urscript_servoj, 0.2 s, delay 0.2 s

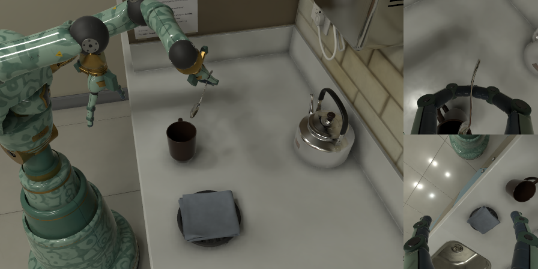R joints 143 6 -117 60 140 -100 -43, 413 -7 321, 0 0 -100, 0 100 0, 83, tips 0 -50 96, 0 49 97. L joints 125 42 -115 82 -97 106 36, 465 301 200, 5 55 -84, 99 5 10, 0, tips 0 6 83, 0 -3 84. Torso joints 370. Camera 899 -394 868, -37 57 -73, 84 54 0
servoj([2.4948, 0.1066, -2.0351, 1.0486, 2.4461, -1.7462, -0.7553]) # right
rq_move(0) # right
set_thumb([0.000, -0.050, 0.096]) # right
set_index([0.000, 0.049, 0.097]) # right
servoj([2.1826, 0.7312, -2.0030, 1.4356, -1.7008, 1.8439, 0.6256]) # left
rq_move(255) # left
set_thumb([0.000, 0.006, 0.083]) # left
set_index([0.000, -0.003, 0.084]) # left
set_torso([0.370])

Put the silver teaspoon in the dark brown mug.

servoj([2.4955, 0.1056, -2.0346, 1.0467, 2.4465, -1.7476, -0.7557]) # right
servoj([2.2462, 0.7132, -2.0310, 1.7224, -1.8986, 1.7855, 0.5005]) # left
set_thumb([0.000, 0.000, 0.079]) # left
set_index([0.000, 0.006, 0.079]) # left
